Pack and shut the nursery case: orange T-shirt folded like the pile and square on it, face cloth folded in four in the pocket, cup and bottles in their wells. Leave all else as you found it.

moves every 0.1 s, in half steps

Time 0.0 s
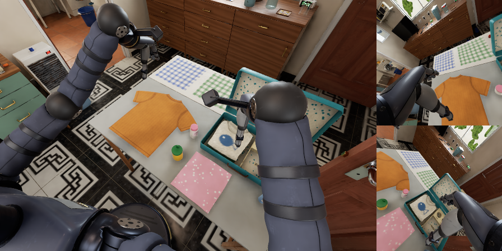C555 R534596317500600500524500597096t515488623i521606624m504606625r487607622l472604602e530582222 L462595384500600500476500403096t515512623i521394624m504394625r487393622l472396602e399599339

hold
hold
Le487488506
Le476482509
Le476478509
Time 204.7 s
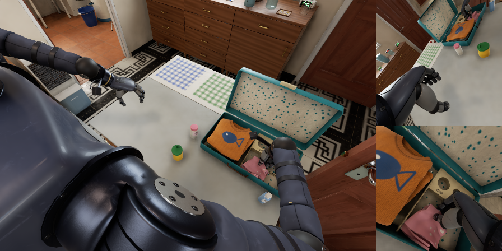C555 R579680325482595475557531576000t518543623i520560627m502555626r488549622l473551609e554604243 L433640381500600501406500467061t515491625i521415625m504414626r488415622l473412609e337558371

R511510509507500495500
R509508508505500496500
R508508509505500496500
R508508509505500496500
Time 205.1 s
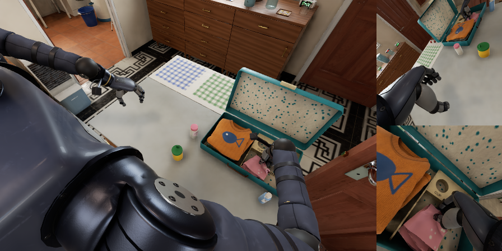C555 R581681327484596478557527577000t518543623i520560627m502555626r488549622l473551609e553605244 L433640381500600501406500467061t515491625i521415625m504414626r488415622l473412609e337558371

R507506508505500496500
R505504507505500496500
R502504504504500498500i499472488
hold
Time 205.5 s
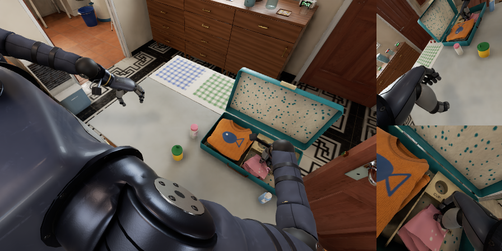C555 R582682328487597481558523578000t518543623i521560627m502555626r488549622l473551609e552606245 L433640381500600501406500467061t515491625i521415625m504414626r488415622l473412609e337558371

hold
R501500503
R501500503500498500500r500499500
R506500501500494500500
R511500502500490500500
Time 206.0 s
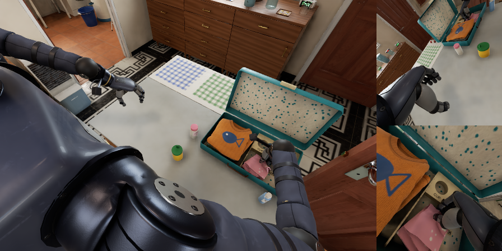C555 R583682328487597481556523579000t519543623i522559627m502555626r488548622l473551609e553606245 L433640381500600501406500467061t515491625i521415625m504414626r488415622l473412609e337558371

R513500501500488500500
R513500501501486498500
R513500498501486498500
R510500499500488500500
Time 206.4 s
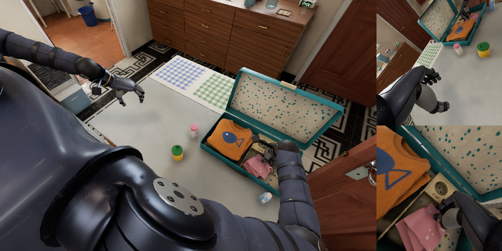C555 R585682328489597480548523585000t519543623i522559627m502554626r488548622l473551609e553605246 L433640381500600501406500467061t515491625i521415625m504414626r488415622l473412609e337558371

R507500500500488500500
R504500500500488500500t501534481i498473488r500501500
R503500499502494501500t499522489i498481492m502494496r500504500l499503500
R503500499503498499500t497501499i500494497m501502499r500510500l499507500
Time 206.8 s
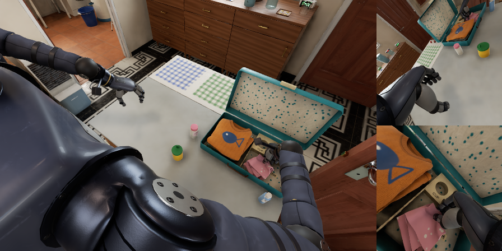C555 R586682328491597479542523588000t519543623i520560627m502554626r488548622l473551609e554604246 L433640381500600501406500467061t515491625i521415625m504414626r488415622l473412609e337558371

R500500500503500499500t496490501i501501498m501507500r500507499l499510500
R497498501503500499500i500500498m500507500r500508500l500508500
R497496501503500499500t495487501i500505499m500512501r500509500l501508500 L499500502
R499496502503500499500t497490500i500504499m501512501l501507500
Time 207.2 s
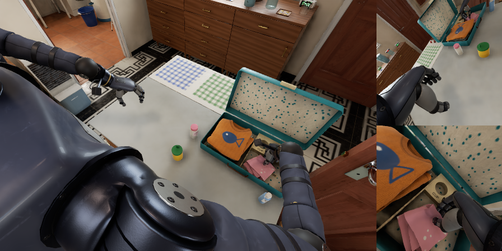C555 R586682328491598481542521588010t516534624i521561625m504557624r488558621l472561609e554604244 L433640381500600501406500467061t515491625i521415625m504414626r488415622l473412609e337558371

R500496500503500499500t499492500i500507500m501516501r500509500l500509500e507492492
R498496496t501497500m501513501
R498494496503500499500t501496500i500506501m501515501r500507500l500507500
R498496496m500512501
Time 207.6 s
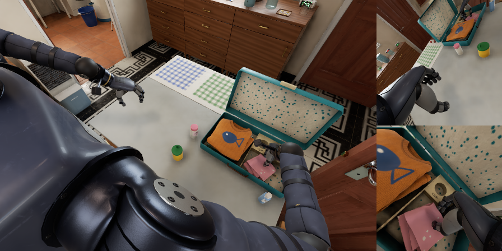C555 R585680327492598483542518589031t515525624i521569625m505572624r488569622l472571609e555603242 L433640381500600500406500467061t515491625i521415625m504414626r488415622l473412609e337558371

hold
R500500500i500501500
Rm500504501 L502500501
R502502501m499502502
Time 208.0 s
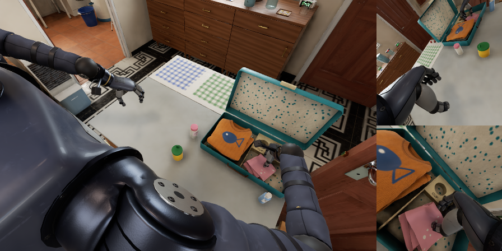C555 R585680327492598484542518589036t515522624i521571626m505576624r488572622l473574609e555602241 L433640381500600501406500467061t515491625i521415625m504414626r488415622l473412609e337558371

R499500497501500498500m499501502
R493498492506502497500m499501502
R488496484510504494500m499500501
R486494480513506494500m500496500
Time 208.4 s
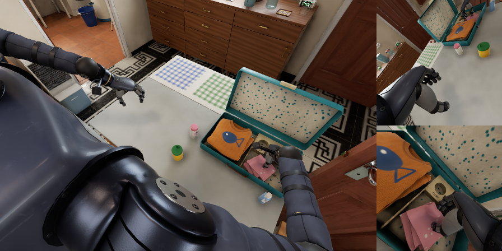C555 R584679325495599488544513589037t515522624i521571626m504577626r488572622l473574609e555602237 L433640382500600500406500467061t515491625i521415625m504414626r488415622l473412609e337558371

R484496479513506494500m500495499
R483502478512506495500
R481506477510506494500m500498499
R484510479510506494500 L500500500
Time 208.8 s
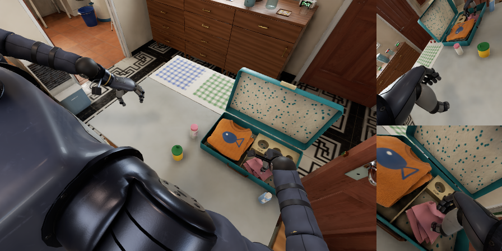C555 R581679321499600497548503587035t515522624i521571626m504572625r488572622l473574609e552602228 L433640381500600500406500467061t515491625i521415625m504414626r488415622l473412609e337558371

R489512487509506496500
R494514494
R498514499501500498500
R500518500
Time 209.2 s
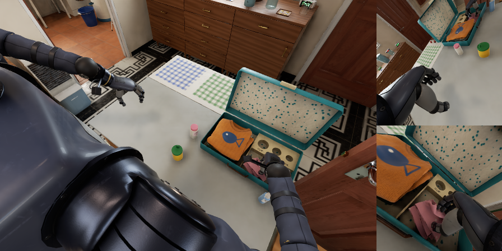C555 R579682320501600502551498586034t515522624i521572626m504572625r488572622l473574609e550604225 L433640381500600501406500467061t515491625i521415625m504414626r488415622l473412609e337558371

R500518500500500500500m500499500
R498516499
R499516497499498502500
R499514497499490502500
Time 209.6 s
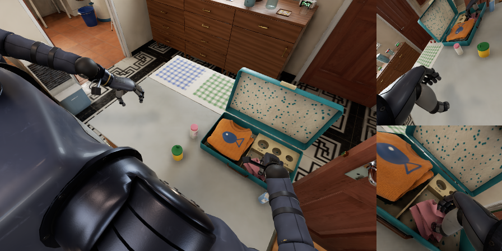C555 R580683320502600503550497586035t515521624i521571625m504571625r488572621l473574609e549604226 L433640381500600501406500467061t515491625i521415625m504414626r488415622l473412609e337558371

R498514499497484501500m501500500
R499514497497484501500i500501500
R501512494497484501500t499502500m501500501
R504512493497482501500
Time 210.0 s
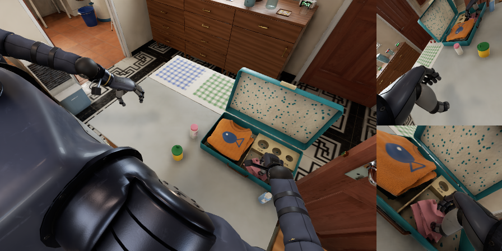C555 R580683320502600503542497591035t517521624i521571625m504571625r488572621l473574609e552601227 L433640381500600501406500467061t515491625i521415625m504414626r488415622l473412609e337558371

R504512493499482502500
R505512491499482502500t497501500
R506512490497482501500t496501500
R506510490497482501500
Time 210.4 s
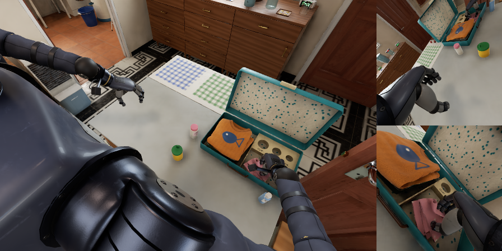C555 R581683319501600503528496596033t518523624i521573625m505571625r488572622l473574609e556597228 L433640381500600501406500467061t515491625i521415625m504414626r488415622l473412609e337558371

R508510491497482501500t495500500m499501500
R508510491497482501500t495499500
R508510491497484501500t495498500i501497501
R506510490497484501500e507492511
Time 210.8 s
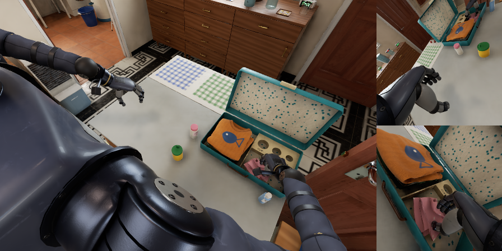C555 R582683319501600503517496599034t515524624i521574626m504571625r488572622l473574609e558594230 L433640381500600501406500467061t515491625i521415625m504414626r488415622l473412609e337558371

R505508491497484501500t497497500i500495500e507494508
R504504493
R501496494i499494499
R500486496i499494499
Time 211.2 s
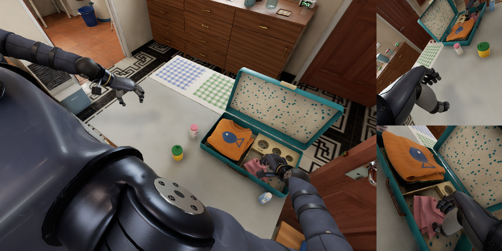C555 R582682318500600503510497599036t512522624i521574626m504572625r488572622l473574609e559592230 L433640381500600500406500467061t515491625i521415625m504414626r488415622l473412609e337558371

R498476496t500496500i500496499m500502500r500502500l500502500
R498472496498500499500t502498500i500499499
R493468500t503497500i500503500m500504500r500504500l500504500
R486466504497500501500i500505500
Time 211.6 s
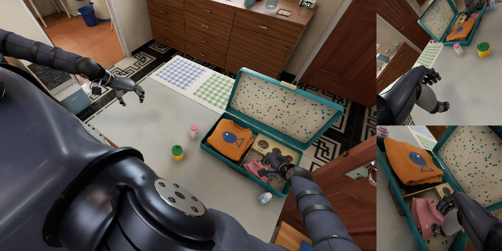C555 R581677318500600502510498599038t514519624i521571625m504574626r488574622l473576609e561588228 L433640381500600501406500467061t515491625i521415625m504414626r488415622l473412609e337558371

R480462507t501496500i500507500m500504500r500504500l500505500
R473458507497502501500r500503500l500503500
R465454508t500496500i500506500m500504500r500504500l500504500 L498500499
R463450508r500503500
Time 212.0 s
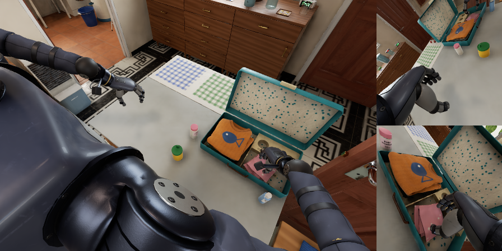C555 R576668319500600500511500599048t515515624i521578625m504579626r488579622l472581609e562584225 L433640381500600501406500467061t515491625i521415625m504414626r488415622l473412609e337558371

R468456507
R483476502497500501500
hold
R501500503500500500500
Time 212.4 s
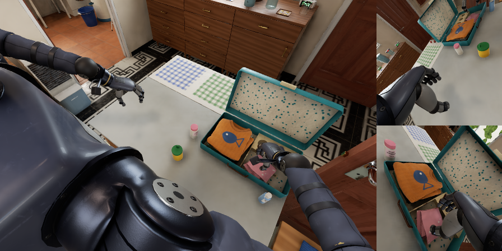C555 R572662320500600499511501599051t515514624i521580625m504580626r487581622l472583609e562582224 L433640381500600500406500467061t515491625i521415625m504414626r488415622l473412609e337558371

R500500500 L503500499
hold
L500500500
R500500500
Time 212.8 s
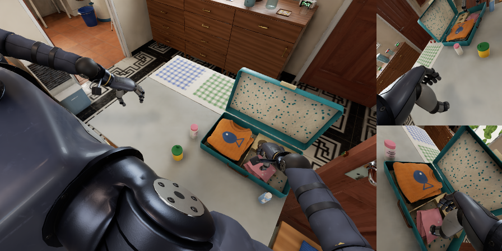C555 R571662320500600499511501599051t515514624i521580625m504580626r487581622l472583609e562582223 L433640381500600501406500467061t515491625i521415625m504414626r488415622l473412609e337558371

R502502501
R512518500504500500500
R523538500510500499500
R527550497512500500500
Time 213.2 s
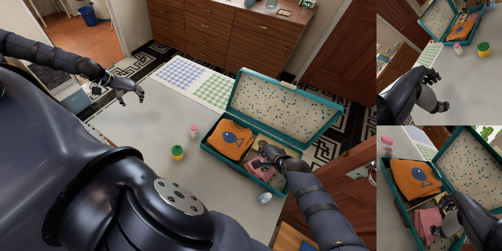C555 R575667320500600504511496599051t515514624i521580625m504580626r487581622l472583609e562583224 L433640381500600500406500467061t515491625i521415625m504414626r488415622l473412609e337558371

R524548495512500500500
R521542496513500498500
R516534496513500498500
R513530494510500499500
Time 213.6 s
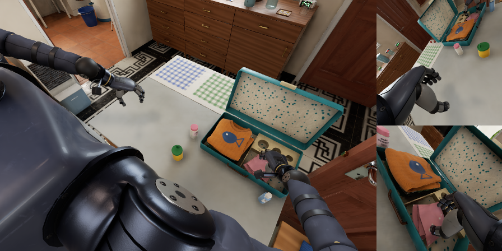C555 R579676319501599513511487599051t515514624i521580625m504580626r487581622l472583609e560587225 L433640381500600501406500467061t515491625i521415625m504414626r488415622l473412609e337558371

R512528495505502499500
R510524499505502499500
R507520500505500499500
R504518498
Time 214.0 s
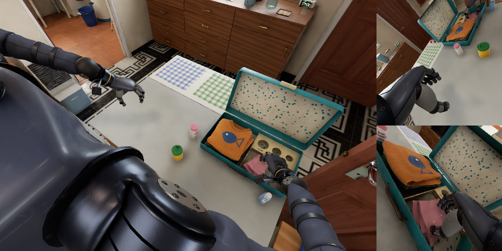C555 R581681319502599517511483598051t515514624i521580625m504580626r487581622l472583609e558592226 L433640381500600500406500467061t515491625i521415625m504414626r488415622l473412609e337558371

R501514498
R498510499t500499500
R498508499
R500508500e500500504
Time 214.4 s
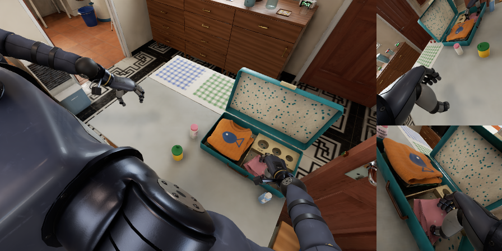C555 R581682319502599517511483598051t515514624i521581625m504580626r487581622l472583609e557594226 L433640381500600501406500467061t515491625i521415625m504414626r488415622l473412609e337558371

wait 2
Rt500498500
hold
R498506499
R497508501
R496510500t500498501
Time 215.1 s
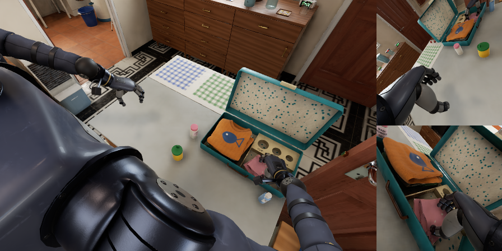C555 R581683319502599516511483598051t515514624i521581625m504580626r487581622l472583609e557594227 L433640381500600501406500467061t515491625i521415625m504414626r488415622l473412609e337558371

R496510500
R496510500
R495510501t501497500
R492510502
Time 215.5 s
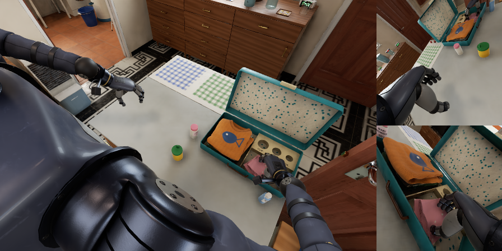C555 R581683319502599516511484598051t514514625i521580625m504580625r487581622l472583609e557594227 L433640381500600501406500467061t515491625i521415625m504414626r488415622l473412609e337558371

R490510501
R488510505m501500499
R487510506t503498501
R485508505t505498501
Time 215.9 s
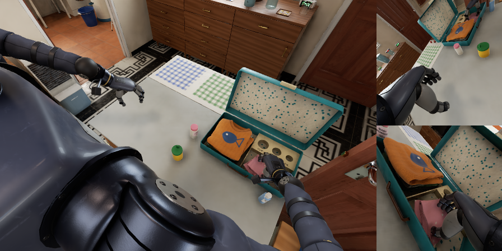C555 R580683320502599516511484598053t512512624i521580625m504580625r487581622l472583609e558593228 L433640381500600501406500467061t515491625i521415625m504414626r488415622l473412609e337558371

R484508504t506500501m500500501
R484508504t506502500i500499500r500495500l500495500
R483508506t506508500i500496500m499499500 L500500500
R483508506t506513499i500494499m500498499
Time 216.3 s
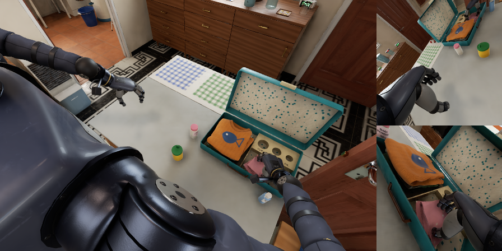C555 R579683320503599516511484598053t508511624i521579625m504580625r487577622l472579609e558592228 L433640381500600501406500467061t515491625i521415625m504414626r488415622l473412609e337558371

R483508506i500495500m500497500r500498500l500498500
R485504505t507509500m500498500r500497500l500498500
R487500506m500498500r500496500l500497500
R490494506t506504501i500499500m500498500r500496500l500496500
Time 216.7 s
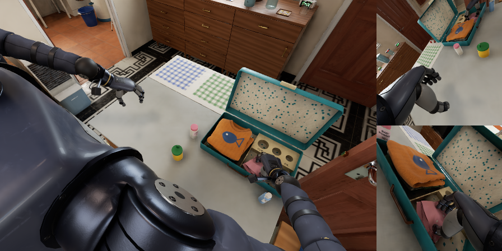C555 R577683321502599516511484598042t511519623i521575625m504577625r488573622l472576609e559592228 L433640381500600501406500467061t515491625i521415625m504414626r488415622l473412609e337558371

R492488502i500499500m500498500r500497500
R490482501499500502500t503500500i500501500m500499500r500501500l500500501
R491478499495500501500t502498500m500501500r500504500l500504500e513474501
R490472501493500500500t501491500i500508500m500507500r500511500l500510500e511476497
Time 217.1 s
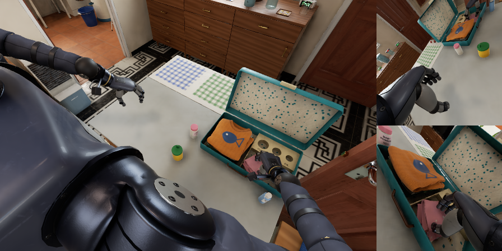C555 R575679321501599514511486598040t515520624i521575625m504576625r488573622l472575610e561588228 L433640381500600501406500467061t515491625i521415625m504414626r488415622l473412609e337558371

R489466503490500501500t500496500i500503500m500502500r500506500l500505500e505484491
R485464503490500501500t500492500i500507500m500507500r500509500l501506500e502488489
R481460505490500501500t500498500i500502500m500501500r500502500l500503500
R478452506490500501500t500494500i500506500m500506500r500506500l501504500 L500500500
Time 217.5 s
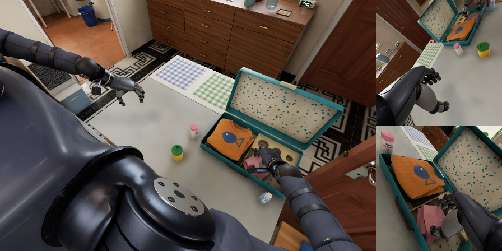C555 R572672321501600507511493599055t515512624i521582625m504582625r487583622l473584610e561585226 L433640381500600501406500467061t515491625i521415625m504414626r488415622l473412609e337558371

R478446506491500499500l500503500
R484462504i500503500m500503500r500503500l500503500
R493484500497500501500l500502500
hold
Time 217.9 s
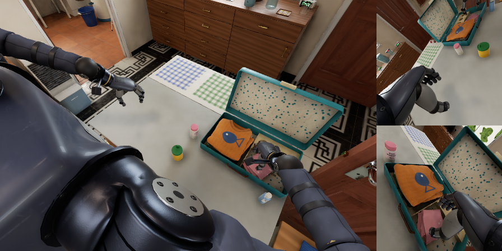C555 R569664322501600503511497599062t515508624i521585625m504586625r487586622l472588610e562582225 L433640381500600500406500467061t515491625i521415625m504414626r488415622l473412609e337558371

hold
R500502500
hold
hold
R496500502
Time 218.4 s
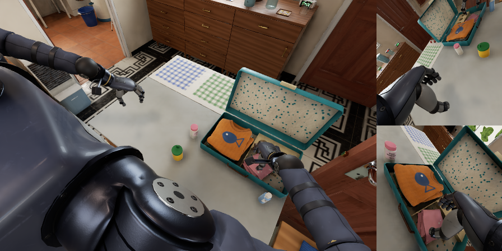C555 R569664322501600503511497599062t515508624i521585625m504586625r487586622l473588610e562582225 L433640381500600501406500467061t515491625i521415625m504414626r488415622l473412609e337558371

hold
hold
hold
R469492505t500499500i500501500m500501500r500501500l500501500
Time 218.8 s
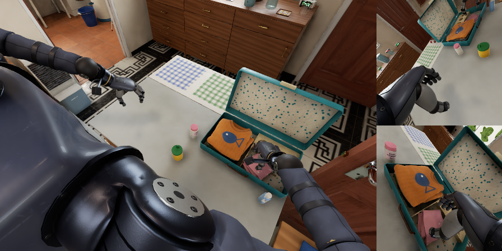C555 R568664322501600503511497599062t515508624i521585625m504586625r487586622l473588610e562583225 L433640381500600501406500467061t515491625i521415625m504414626r488415622l473412609e337558371

R437482510
R423478513i500501500l500501500
R425478514t500498500i500501500m500501500r500501500l500501500
R425482514i500501500
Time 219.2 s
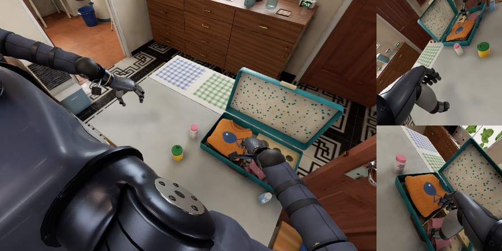C555 R554660325501600503511497599064t515507624i521586625m504586625r487587622l473589609e561586224 L433640381500600500406500467061t515491625i521415625m504414626r488415622l473412609e337558371

R424488511i500502500m500502500r500502500l500501500
R421492512l500501500
R420494514t500499500l500501500
R419496516
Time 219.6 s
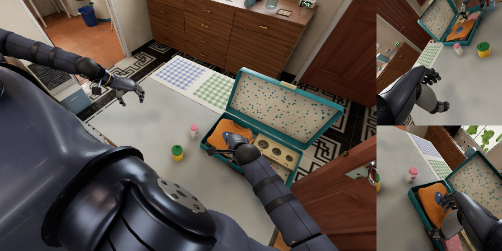C555 R539658327501600503511497599067t515506624i521588625m504588625r487588622l472590609e558593227 L433640381500600501406500467061t515491625i521415625m504414626r488415622l473412609e337558371

R418498517499500502500r500501500 L500500500
R418500517e479546536
R418504517497500501500t500499500i500501500m500501500l500502499
R418504517
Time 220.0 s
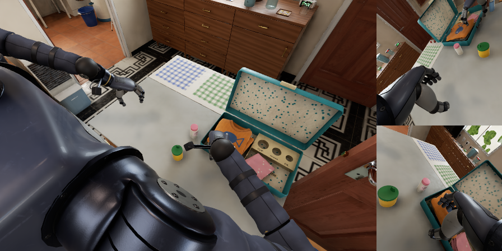C555 R519658331500600502512498599068t515505624i521588625m504588625r487589622l473589609e553603234 L433640381500600500406500467061t515491625i521415625m504414626r488415622l473412609e337558371

R419504516
R424504516498498499500
R430504517t500499500i500501500m500501500r500501500
R435506516497500501500
